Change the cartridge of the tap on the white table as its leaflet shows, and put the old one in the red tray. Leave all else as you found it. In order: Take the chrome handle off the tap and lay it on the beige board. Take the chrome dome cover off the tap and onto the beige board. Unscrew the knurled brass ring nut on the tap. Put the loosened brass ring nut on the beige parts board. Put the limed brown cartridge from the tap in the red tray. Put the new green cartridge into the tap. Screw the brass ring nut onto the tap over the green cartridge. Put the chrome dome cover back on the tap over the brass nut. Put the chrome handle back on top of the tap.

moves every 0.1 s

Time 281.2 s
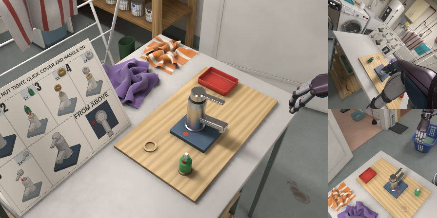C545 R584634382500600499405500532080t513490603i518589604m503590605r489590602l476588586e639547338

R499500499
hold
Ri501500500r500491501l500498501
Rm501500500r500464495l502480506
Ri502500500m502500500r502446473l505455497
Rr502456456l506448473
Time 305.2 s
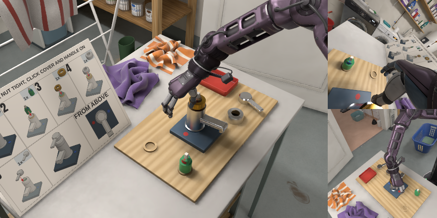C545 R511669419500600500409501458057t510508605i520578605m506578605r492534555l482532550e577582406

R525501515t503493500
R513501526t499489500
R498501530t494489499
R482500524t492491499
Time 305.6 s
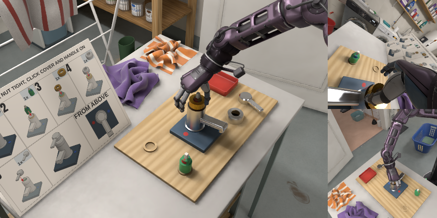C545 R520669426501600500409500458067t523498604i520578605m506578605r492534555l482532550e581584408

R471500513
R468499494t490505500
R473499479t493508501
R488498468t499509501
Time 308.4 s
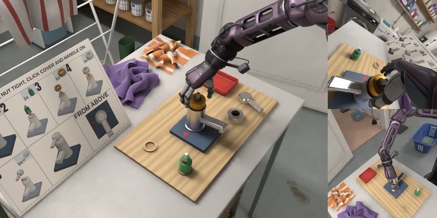C545 R524669429500600500409500458061t512502605i520576605m506576606r492534555l482532550e585584408

R500500499t500510500i500488500m500488500
Rt500509500i500489500m500489500
Rt500503500i500499500m500499500
Rt501504500i499499500m500498499
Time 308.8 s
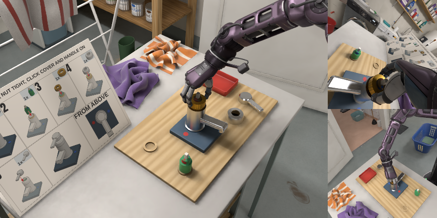C545 R523669429500600500409500458043t512509605i521565606m506565606r492534555l482532550e585584408

Rt501510499i499497499m499496498r500500498l500500498
Rt501513498i499493499m499493498
R501496499r500500497l501500498
R501490499t501514498i499491499m500491498l501500498
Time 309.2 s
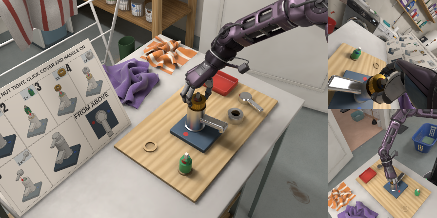C545 R523669429500600500409500458042t513511605i520567605m505566605r492533553l482532548e585584408

R500482499r500500498
R500476498t500514498r500500498l500500498
R500471498500501500500r500500498l500500498
R501469499500504500500
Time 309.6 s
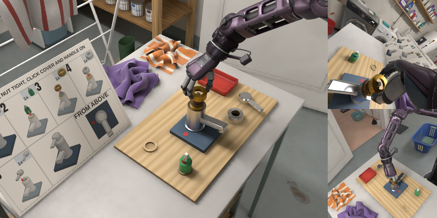C545 R523660429500600500409500459042t513511605i520566605m505565605r492533551l483533546e586578406

R501470500500506500500r500500498l500501498
R502474501500507500500
R504482504500507500500
R505490508500506500500r499501499l500501499
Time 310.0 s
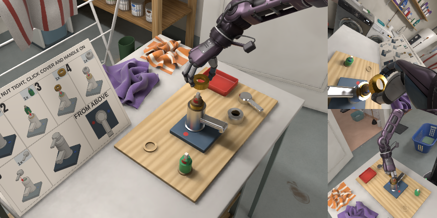C545 R524650430500600500406500467042t512511605i520566605m505565605r492533549l482534544e588571403

R507502513500507500500
R508513517500509499500
R510524521500512499500
R513532523500514500500r500501499l500501499
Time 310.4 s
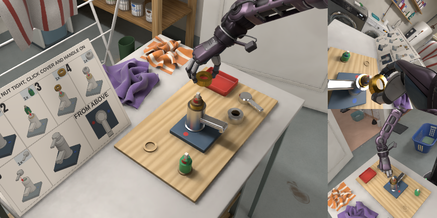C545 R527655437501600500402501478042t512511605i520566605m505565605r491534548l482534543e589574405

R515539525500517500500
R516545525500518500500
R514548525501519500500
R513550524501520500500
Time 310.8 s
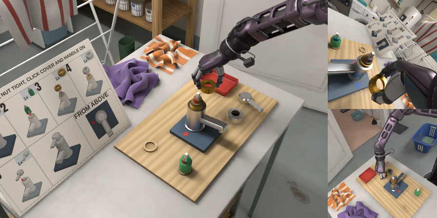C545 R533672447501600499400501502042t512511605i520566605m505565605r491535547l482535543e591586410

R511548522501519500500
R510544518501517500500
R508537515501515501500
R506530510501512501500
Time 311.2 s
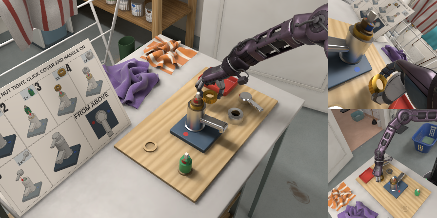C545 R537690456501600499403501525042t512511605i520566605m505565605r492535547l482535543e592600413

R503522506501508500500
R501515501500504500500
R500509499
hold
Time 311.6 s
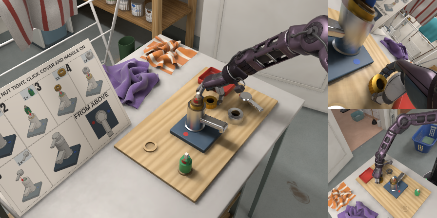C545 R538697458501600499405501533042t512511605i520566605m505565605r492535547l482535543e591606414

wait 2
Rt500511499i500495499m500495499r500501500
R501499499t500504500i500498500m500498500
R501498499t500499500i500501500m500501500r500499500
R500497499t500497500i500503500m500503500r500499500
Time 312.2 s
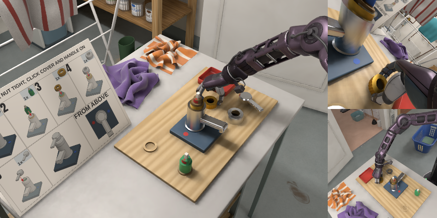C545 R538697458500600499405501533044t512509605i520566605m505566605r492535547l482535543e591606414

R500492498t500495500i500505500m500505500
R499486497t500495500i500506500m500507500r500500503l500499503
R497477493500503500500t500498500m500505500r500499503
R495470488500505500500r500499506l501498505
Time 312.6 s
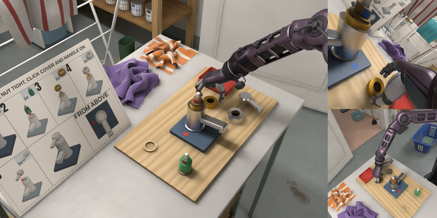C545 R538691456500600499406500535055t512505605i520572605m505573605r492534550l482534545e592602413

R491462480500507500500l500499502
R488458472500508500500
R484457466500509500500r500500502l500500501
R483459462500509500500
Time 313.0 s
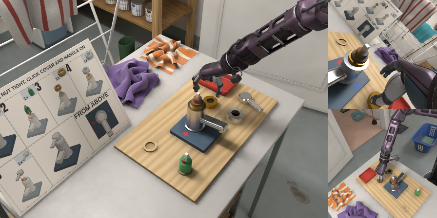C545 R532675446499600499411500545055t512505605i520573605m505573605r492533554l482533547e591584410

R482463462500509499500
R483469464500508499500r500500501l500500501
R485477470500506499500l500500501
R488485476500504500500l500500501
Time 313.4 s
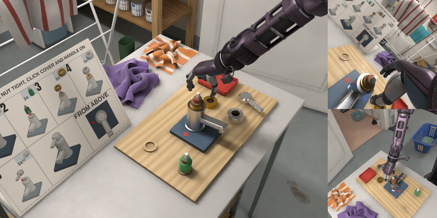C545 R526664433500600500416500554055t512505605i520573605m505573605r492533555l482533549e586569402

R491494483500503500500l500500501
R494501489
R498508494499501500500
R500511497l501500501
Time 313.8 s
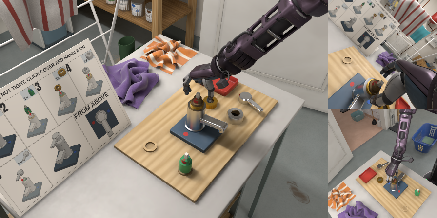C545 R524665429500600499417501556055t512505605i520573605m505573605r492533555l482533549e583568400

R501509499
R500503499
hold
hold
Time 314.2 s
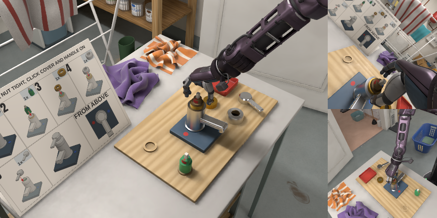C545 R524667429500600499417501556055t512505605i520573605m505573605r492533555l482533550e584570402

Rt501505500i500495500m500495500
hold
Rm500495500
Rt500504500i500495500m500495500
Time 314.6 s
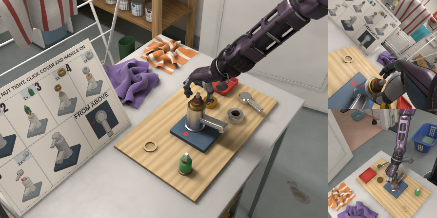C545 R524667430500600499417501556045t513510605i520568605m505568605r492533555l482533550e584570402

Rt500504500i500495500m500495500
Rt500504500i500495500m500495500
Rt500504500i500495500m500495500
Rt500504500i500495500m500495500
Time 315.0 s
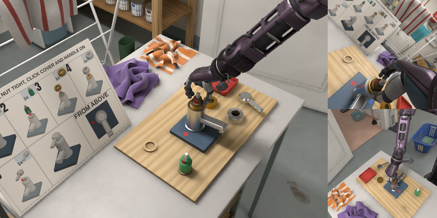C545 R524667430500600499417501556034t513514605i520562605m505561605r492533555l482533550e584570402

Rt500504500i500495500m500495500
Rt500504500i500494500m500495500
Rt500504500i500494500m500495500
Rt500505500i500494500m500495500
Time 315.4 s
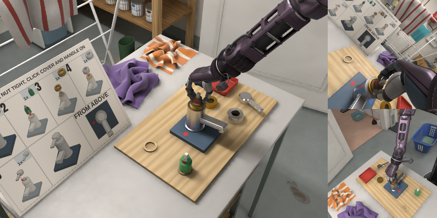C545 R524667430500600499417501556025t513518605i520556606m505556606r492533555l482533550e584570402

Rt500505500i500494500m500494500
Rt500505500i500499500m500499500
Rt500503500
Rt500507498i499495498m500496498
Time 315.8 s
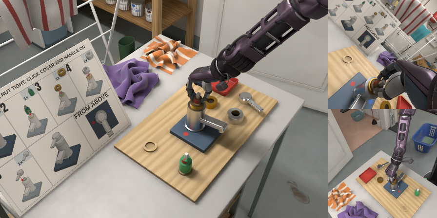C545 R524667430500600499417501556019t513522605i520554606m505555606r492533555l482533550e584570402

Rt501512496i498490497m500491496r500500498l500500498
Rt501517494i498488496m500489495
R500496499m500490496r500500497
R500490498l500500498
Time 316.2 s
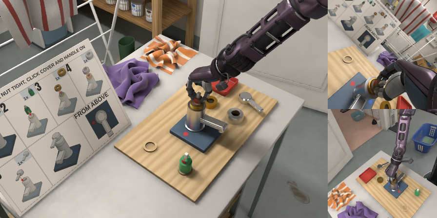C545 R524666430500600499417501556016t513523604i520552605m505552605r492533553l482533548e584570402

R500481498r500500498
R500475498r500500498l501500498
R501471499501501500500
R501471499500502500500r500500498l500500498
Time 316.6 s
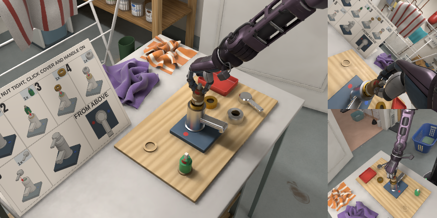C545 R524656429500600500417500556016t513523604i520552605m505552605r492533551l483533546e583563397

R503476503500502500500t501514496i499492498m499493497r500500498
R505483509500502500500t501512497i499493498m499494498r500500498l500500498
R509490518500503500500r500501498l500501498
R514497527500504500500m500494498
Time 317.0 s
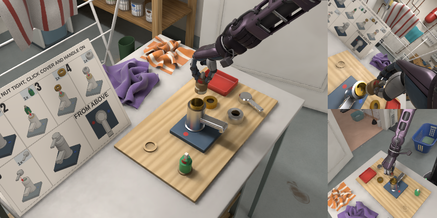C545 R527650434500600499420500559017t513523604i520552605m505552605r492534548l482534544e582557392

R519504536500505499500
R522510543500505499500
R524515548501506500500t501514496m500493497r499501499l500501499
R525519549501506500500t502516496i498492498
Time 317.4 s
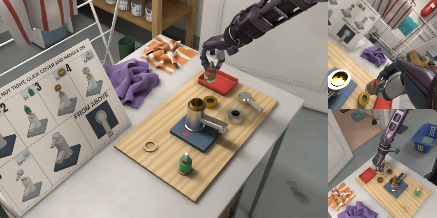C545 R535655452500600499424501565017t513523604i520552605m505552605r492534548l482535543e583563397

R525521549501506500500t502518495i498491497m500492497
R524522548500506500500r500501500
R522524546501507500500
R521528544501507500500m500491496r500501500
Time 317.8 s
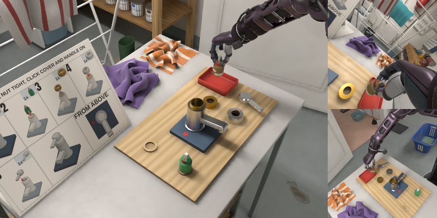C545 R545664471500600499430501571016t513523604i520552606m505552605r492535547l482535542e583577405

R518529538501506500500
R514527528501505500500
R509523517
R505520507501502501500
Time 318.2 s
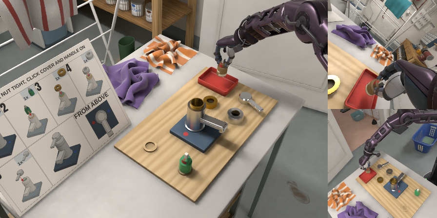C545 R550675482501600499434501575016t513523604i520552606m505552605r491536547l482535542e582593410

R502514501
R501507499
hold
hold
hold
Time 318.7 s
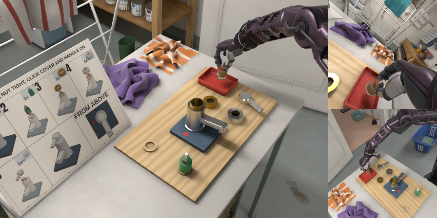C545 R550678482500600500434500575016t513523604i520552606m505552605r491536547l482535542e583597411

R499504497
R498509496
R498514496
R500516497
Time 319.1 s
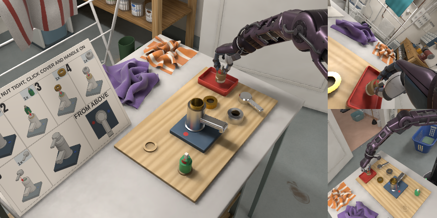C545 R550681481500600500434500575016t513523604i520552606m505552605r491536547l482535542e583599412

R500515497
R500511498e505513502
R500505498
Rt500517495m500492497
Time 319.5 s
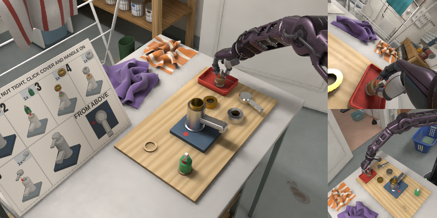C545 R550686481500600500434500575016t513523604i520552605m505552605r491536547l482535542e584603412

hold
hold
Rt500513496i499493498m500494498
Rt500504499i500498499m500498499
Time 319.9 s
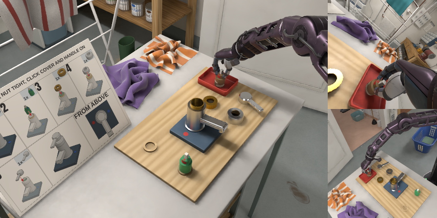C545 R549686481500600500434500575016t513523604i520552605m506552605r491536547l482535542e584604412

R501499498t500499500i500501500m500501500
R501497498t500497500i500504500m500503500
R500492498t500496500i500505500m500505500
R499486497t500488500i500516500m500515500r500500503l500499503
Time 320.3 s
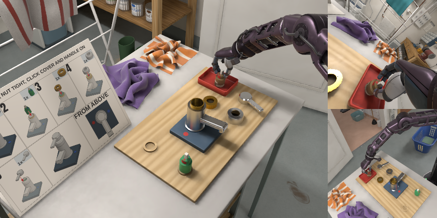C545 R550685481500600500434500575024t513519604i521556605m506556605r491536547l482535542e585602412

R498479492500499500500t500490500i499512500m500512500r500499503
R495474485500497500500t500495500r500498506l501498505
R492472474500496500500r500499504l500499502
R489473464500496500500r500500503l501498503
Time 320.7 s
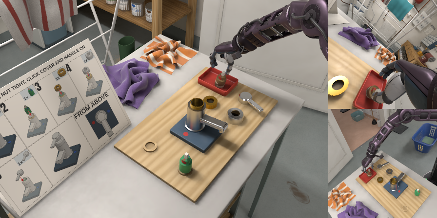C545 R548676476500600500432500573043t513511605i520567605m506567605r492534552l482533547e586591411

R485476454500495500500r500500502
R482479447500494499500l501499502
R480484443499494499500r500500502
R479487441499494499500
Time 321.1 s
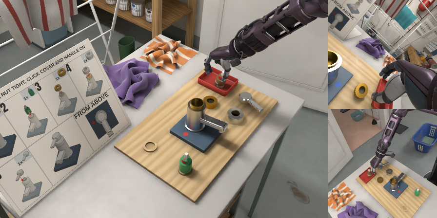C545 R540668454500600500427500568042t513512605i520567605m506567605r492534555l482532549e589576406

R479491441499494500500r500500501l500501501
R479493441499494500500
R479495441499494500500
R479496441500494500500e492491492
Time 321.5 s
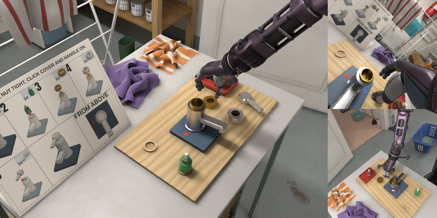C545 R531665432500600500421500562042t513512605i520567605m506567605r492534555l482533550e590569402

R479499441500494500500
R479501441499494500500
R479502443499494500500
R479505444499494500500e478504497
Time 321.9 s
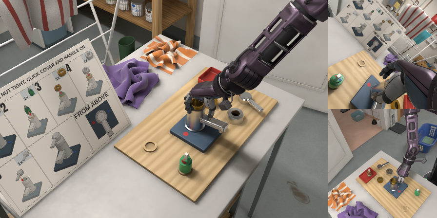C545 R523665409500600500417500555042t513512605i520567605m506567605r492534556l482533550e584567400

R480509447500494500500e474508497
R483512452500495500500e473513498
R487516462499496500500e477517501
R491517474499497501500e482518502
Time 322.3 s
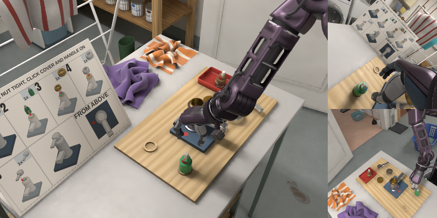C545 R516670394501600500414501550042t513512605i520567605m506567605r492534556l482533550e574571399

R495517486500498501500e488518504
R498516494
R499510498500499500500
hold
